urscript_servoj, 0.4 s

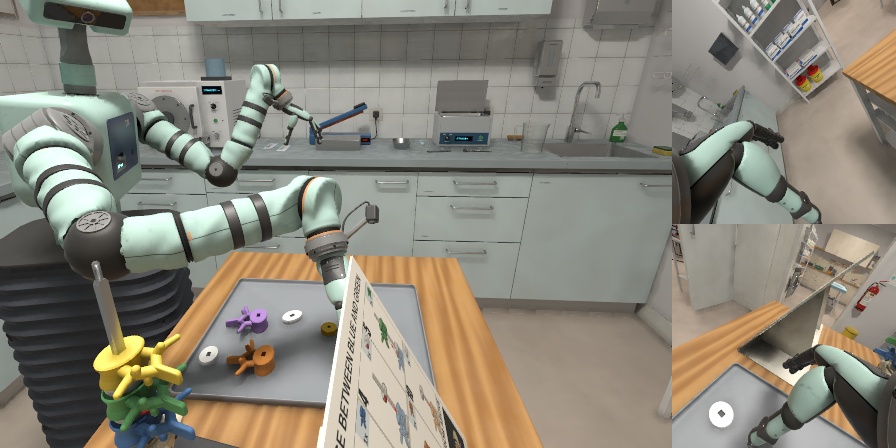R joints 40 64 -25 83 70 -119 165, 541 -538 956, 39 -5 -92, -26 -96 -6, 81, tips 12 -9 104, 18 85 105, 3 88 105. L joints 65 -15 25 108 43 -160 55, 535 167 1108, 0 0 -100, -100 0 0, 81, tips 13 10 103, 18 -89 104, 3 -90 105. Torso joints 271. Base. Camera 417 -988 1305, 17 91 -37, 98 -19 -1
servoj([0.7026, 1.1177, -0.4407, 1.4509, 1.2259, -2.0793, 2.8836]) # right
rq_move(0) # right
set_thumb([0.012, -0.009, 0.104]) # right
set_index([0.018, 0.085, 0.105]) # right
set_middle([0.003, 0.088, 0.105]) # right
servoj([1.1267, -0.2543, 0.4314, 1.8853, 0.7513, -2.7955, 0.9590]) # left
rq_move(0) # left
set_thumb([0.013, 0.010, 0.103]) # left
set_index([0.018, -0.089, 0.104]) # left
set_middle([0.003, -0.090, 0.105]) # left
set_torso([0.271])
set_base([0.000, 0.000, 0.0000])

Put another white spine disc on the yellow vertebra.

servoj([0.8909, 0.8863, -0.5641, 1.0444, 0.9909, -1.9365, 2.8680]) # right
set_thumb([0.012, -0.011, 0.103]) # right
set_index([0.018, 0.088, 0.104]) # right
set_middle([0.003, 0.089, 0.105]) # right
servoj([1.1282, -0.2583, 0.4333, 1.8885, 0.7504, -2.7999, 0.9595]) # left
set_base([0.000, 0.000, 0.0001])
